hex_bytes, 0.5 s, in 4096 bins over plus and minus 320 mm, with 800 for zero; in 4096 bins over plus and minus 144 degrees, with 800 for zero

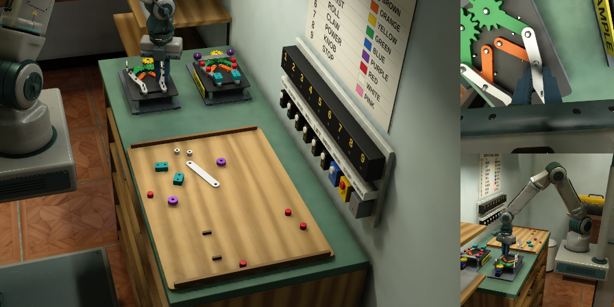R -160 966 1628, 0 100 1, 100 0 -9, 14. Base. Camera 1038, 2 60 80, 100 -3 0

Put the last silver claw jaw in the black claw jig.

8027FF8058007FE800BD1800800800
